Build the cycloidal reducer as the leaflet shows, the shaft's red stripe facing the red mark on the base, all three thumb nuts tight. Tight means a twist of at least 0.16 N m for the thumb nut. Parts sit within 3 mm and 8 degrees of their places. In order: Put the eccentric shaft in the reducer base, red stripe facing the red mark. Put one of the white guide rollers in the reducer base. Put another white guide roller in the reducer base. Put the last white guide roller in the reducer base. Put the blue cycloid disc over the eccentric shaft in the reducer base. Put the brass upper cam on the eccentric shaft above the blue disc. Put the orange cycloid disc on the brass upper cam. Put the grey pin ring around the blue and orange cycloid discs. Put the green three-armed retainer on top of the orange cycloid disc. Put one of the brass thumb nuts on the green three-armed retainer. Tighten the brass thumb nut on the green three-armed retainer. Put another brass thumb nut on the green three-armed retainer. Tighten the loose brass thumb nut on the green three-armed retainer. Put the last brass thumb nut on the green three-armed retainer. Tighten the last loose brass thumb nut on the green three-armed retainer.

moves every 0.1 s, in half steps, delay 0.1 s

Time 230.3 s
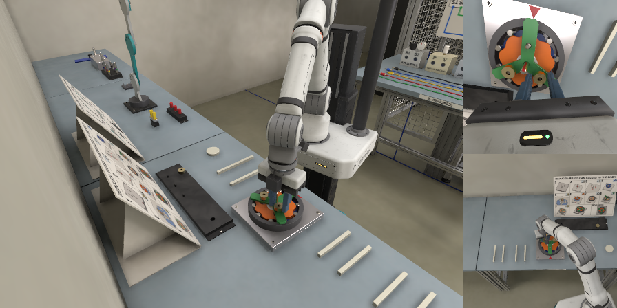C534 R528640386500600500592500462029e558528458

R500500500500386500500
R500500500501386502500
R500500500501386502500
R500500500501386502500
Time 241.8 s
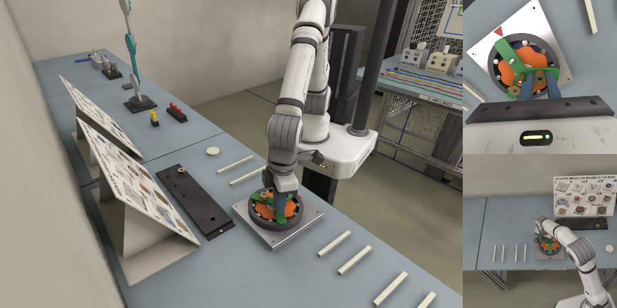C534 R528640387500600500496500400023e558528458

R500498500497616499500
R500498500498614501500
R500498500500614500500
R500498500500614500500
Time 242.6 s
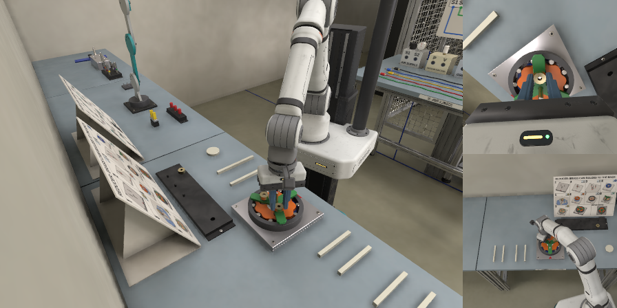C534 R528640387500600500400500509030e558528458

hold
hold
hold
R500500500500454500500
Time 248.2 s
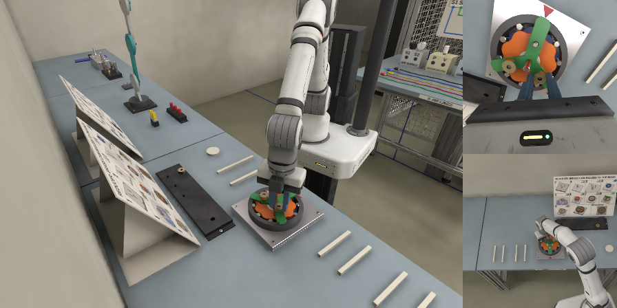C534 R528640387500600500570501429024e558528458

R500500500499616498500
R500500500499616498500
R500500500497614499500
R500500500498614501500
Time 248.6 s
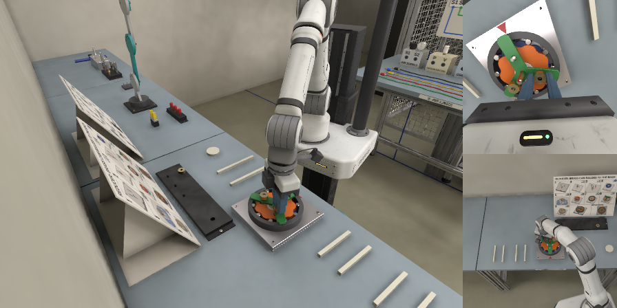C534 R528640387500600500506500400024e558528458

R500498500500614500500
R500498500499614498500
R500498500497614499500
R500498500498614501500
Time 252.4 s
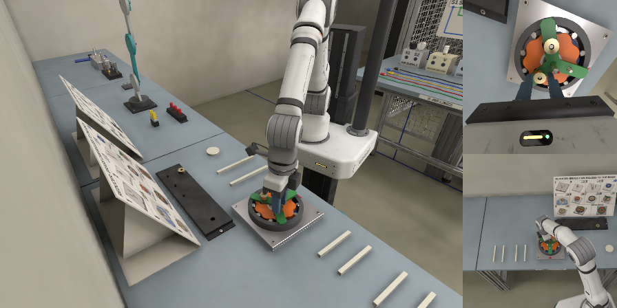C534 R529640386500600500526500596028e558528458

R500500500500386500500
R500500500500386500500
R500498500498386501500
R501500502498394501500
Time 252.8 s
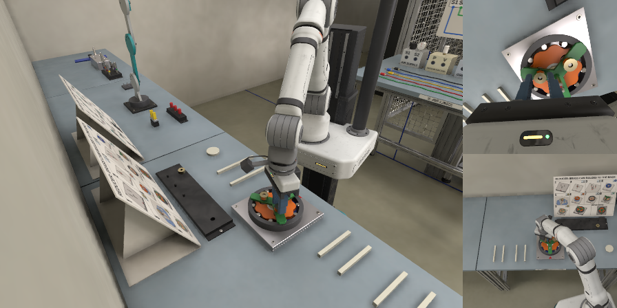C534 R529640386500600500448500585028e558528458

R501500502500432500500
R500500500
R500500500500496500500
R500500500500500500484
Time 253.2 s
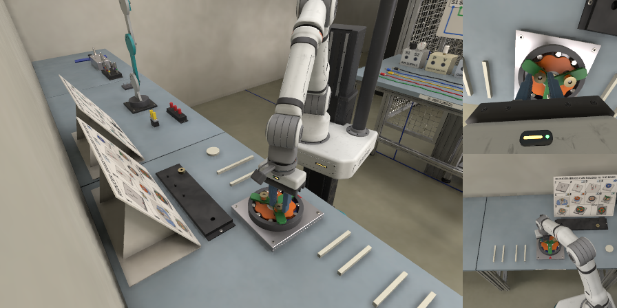C534 R529640386500600500425500566028e558528458

hold
hold
hold
R500500500500508500500
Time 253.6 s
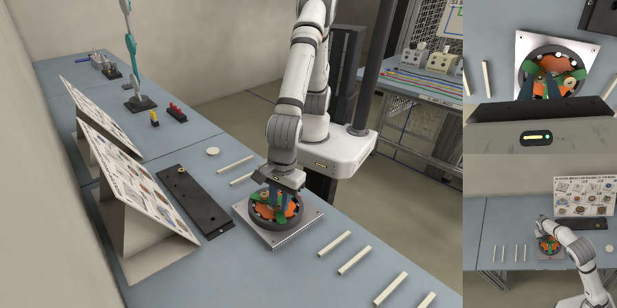C534 R529640387500600500425500566023e558528458

R500500500500544500500
R500500500500586500500
R500500500500608500500
R500498500500612500500
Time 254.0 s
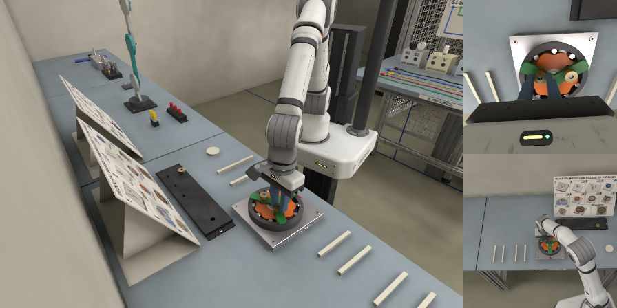C534 R529640387500600500457500590023e558528458

R500498500500612500500
R500498500500612500500
R500498500500612500500
R500498500499612498500
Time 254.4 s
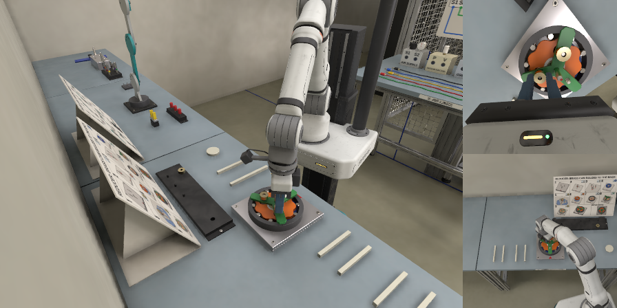C534 R529640386500600500535500594023e558528458

R500498500499612498500
R500498500500614500500
R500498500500614500500
R500498500500612500500
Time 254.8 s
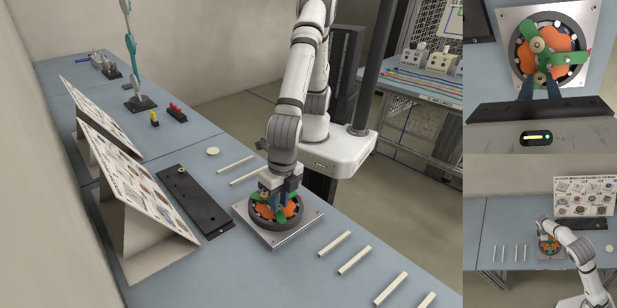C534 R528640386500600500592500540023e558528458

R500498500500612500500
R500498500497612499500
R501498502497612499500
R500498500499612498500
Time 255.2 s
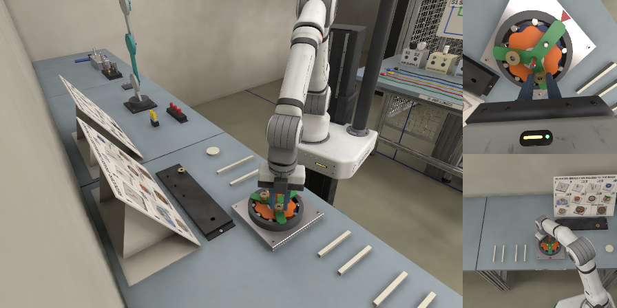C534 R528640386500600500588500453023e558528458

R501498502499612498500
R500498500499614498500
R502498499499614498500
R502498499499612498500
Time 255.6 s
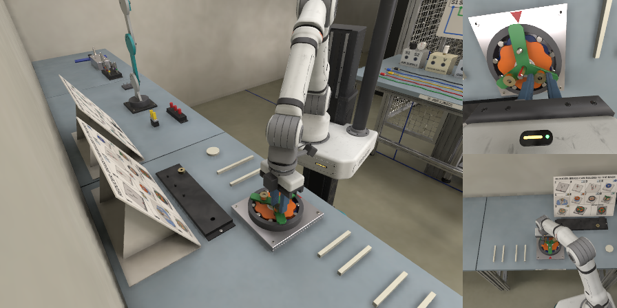C534 R528640386500600500536500407023e558528458

R502498499499612498500
R502498499499612498500
R502498499497614499500
R502498499498608501500
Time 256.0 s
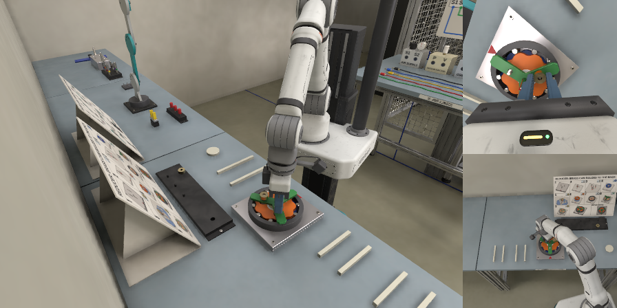C534 R528640387500600500459500409024e558528458

R500498500500570500500
R501498502500528500500
hold
hold
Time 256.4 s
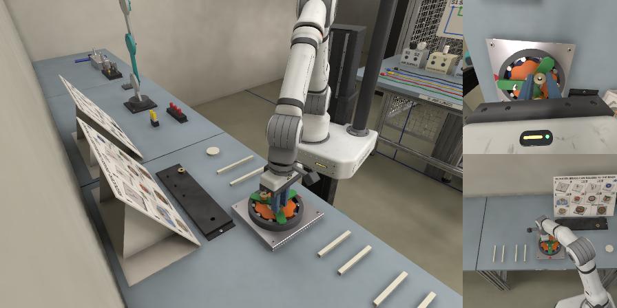C534 R529640386500600500427500432023e558528458

R501498502500502500514
R501498502500502500507
hold
R498500501
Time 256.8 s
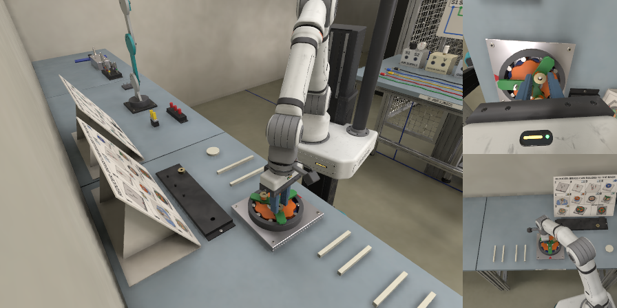C534 R529640387500600500426500433030e558528458

hold
R500500500
hold
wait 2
R498474501
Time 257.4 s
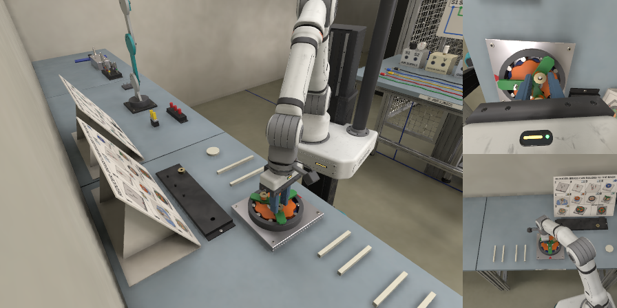C534 R529640387500600500426500433030e558528458

R492448506500494500504
R468436526500476500500
R443448548500456500500
R421470563500442500500
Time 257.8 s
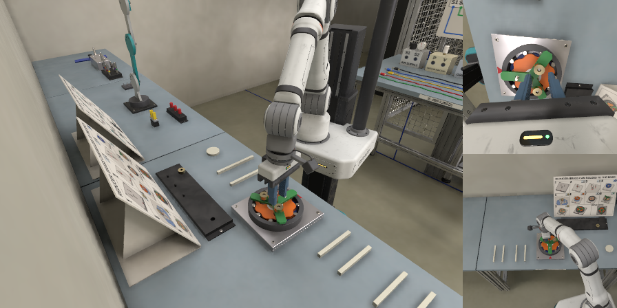C534 R522629391500600500438500422034e558525465

R413488569500434500500
R409498571503432501500
R409500571501432502500
R411500570501432502500
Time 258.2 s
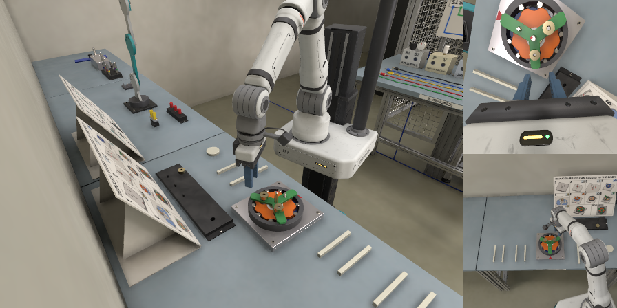C534 R506627404500600500475500403034e553524471

R412500572501432502500
R409500571503432501500
R409500571501432502500
R409500571501430502500
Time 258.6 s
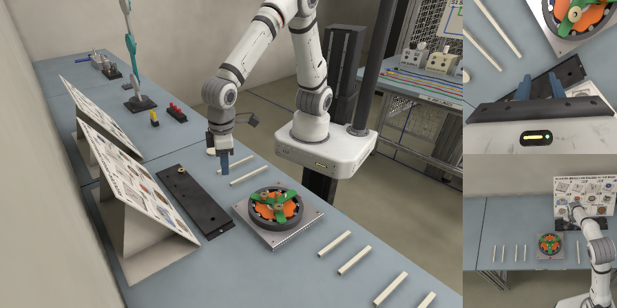C534 R485628420500600500529499404034e546524476

R411500570501430502500
R411500570503432501500
R411502570501432502500
R413510569501434502500
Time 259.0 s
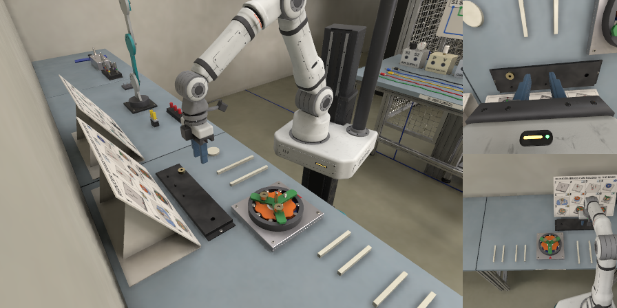C534 R469628433500600500566500425034e537527479

R419524564501438502500
R443552544502456499500
R468574526500476500500
R489572510501490502500
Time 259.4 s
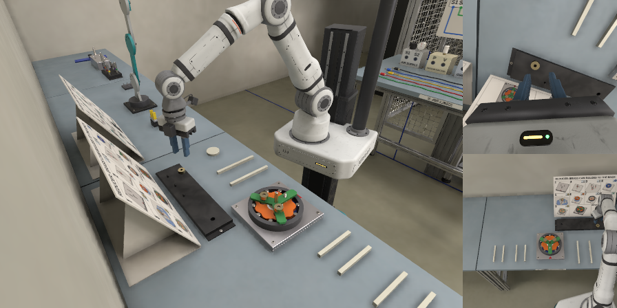C534 R454637444501600500589499455034e527532480

R497554504
R499528498
hold
hold
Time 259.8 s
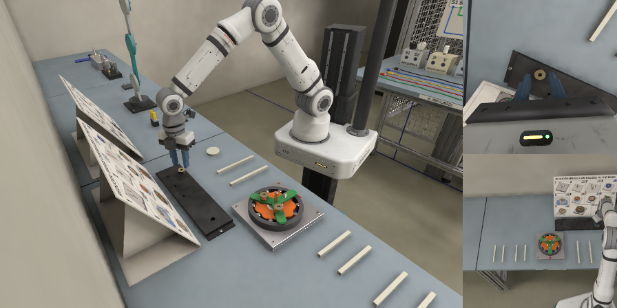C534 R454645445500600500590500457034e524534479

hold
hold
R499512498
R498524496
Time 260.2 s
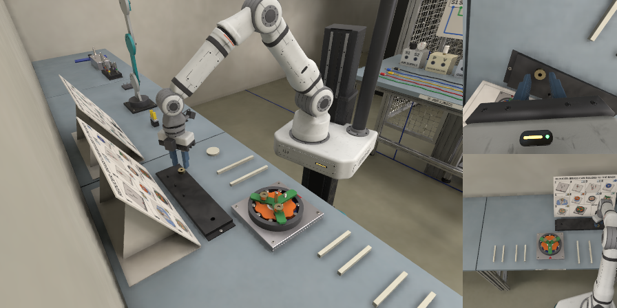C534 R454646445500600500590500457034e523535479

R499530498
R499524498
R500514500
R500506500
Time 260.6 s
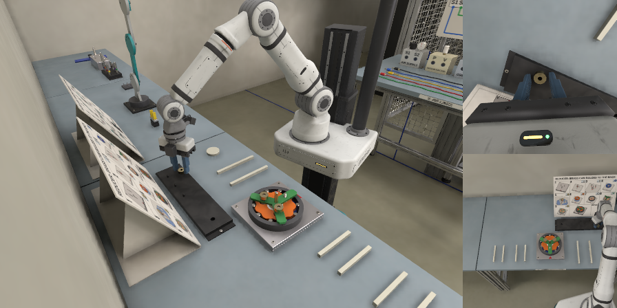C534 R454650444500600500590500457034e521537478

hold
R501498502500500500476
hold
R500500500
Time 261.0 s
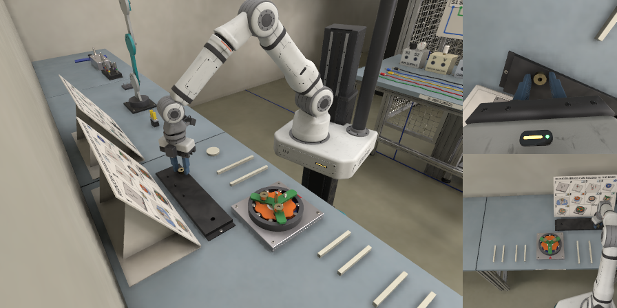C534 R454650444500600500590500457024e521537478

hold
hold
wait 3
R500472500
R500442500
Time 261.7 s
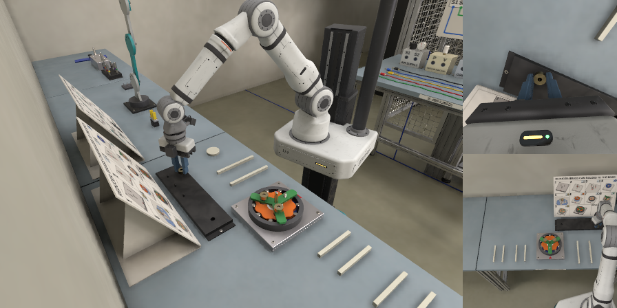C534 R454650444500600500590500457024e522536478

R502416499
R509410496500494500500
R536420479500474500500
R569438463500452500500
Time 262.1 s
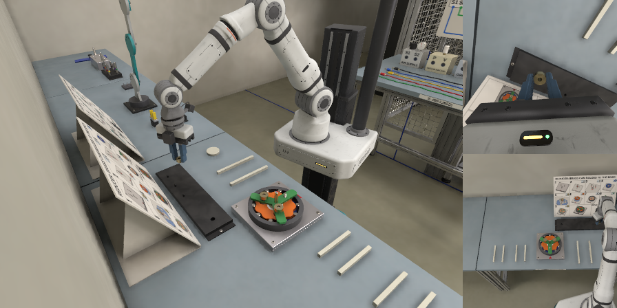C534 R455634443500600500591500460024e530530481

R592466451500438500500
R598488446500432500500
R602500444501430497500
R604500443501428497500
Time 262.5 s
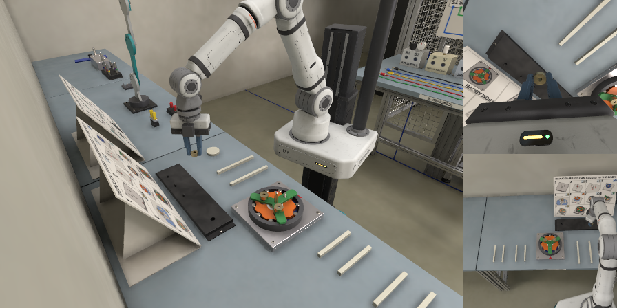C534 R474628433499600500600501503024e543524480

R604500445500428500500
R604500443500428500500
R604498443499428498500
R602500444499428498500
